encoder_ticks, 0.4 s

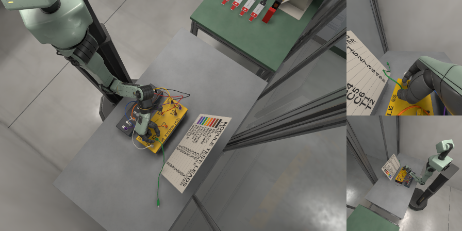R joints -35 -5 139 -46 -101 95, 496 100 153, 58 23 -78, 36 -93 0, 12, tips 20 34 149, 20 78 150, 8 53 89, -13 48 81. Torso joints 655. Base. Camera 659 123 1289, -19 11 -98, 46 89 0
1648,1990,3631,1526,898,3123,12,20,34,149,20,78,150,8,53,89,-13,48,81,655,0,0,2048

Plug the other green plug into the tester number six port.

1650,2002,3639,1524,892,3100,15,20,32,149,20,80,150,7,52,90,-13,48,80,655,0,0,2048
